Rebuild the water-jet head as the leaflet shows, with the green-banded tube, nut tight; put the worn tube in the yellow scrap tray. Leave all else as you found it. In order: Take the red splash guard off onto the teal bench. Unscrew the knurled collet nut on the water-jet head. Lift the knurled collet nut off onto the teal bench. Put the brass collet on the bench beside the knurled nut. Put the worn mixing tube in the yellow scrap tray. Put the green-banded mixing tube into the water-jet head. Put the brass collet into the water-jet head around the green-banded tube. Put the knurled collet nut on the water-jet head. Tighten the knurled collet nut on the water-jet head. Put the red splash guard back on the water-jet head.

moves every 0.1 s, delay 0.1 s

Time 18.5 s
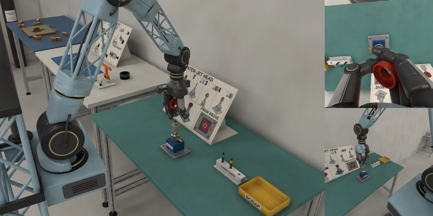C530 R518689567500600500454500589000t500498668i530489671m500512676r470489672e466540499

R494500508
R492500510
R489500513
R487500516
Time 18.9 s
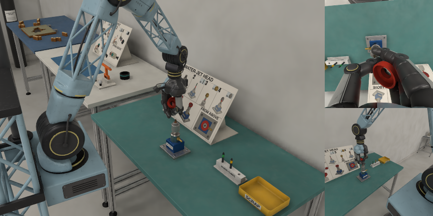C530 R515689571500600500454500589000t500498668i530489671m500512676r470489672e466541501

R487500517
R487500516
R487500516
R487501516
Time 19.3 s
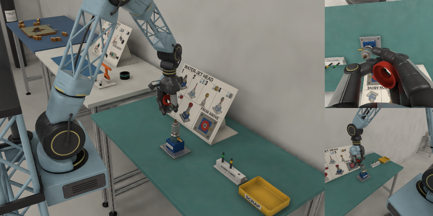C530 R510689578500600500454500589000t500498668i530489671m500512676r470489672e465541505

R488502516
R488503516
R488504515
R487505514
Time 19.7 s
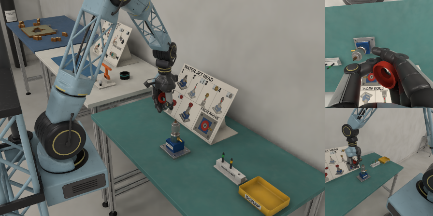C530 R505690584500600500454500589000t500498668i530489671m500512676r470489672e465542508

R488506514
R489507515
R490509516
R490510515
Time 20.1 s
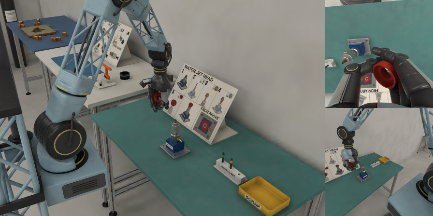C530 R500693591500600500454500589000t500498668i530489671m500512676r470489672e466544514

R490511513
R490511511
R490513511
R491514512
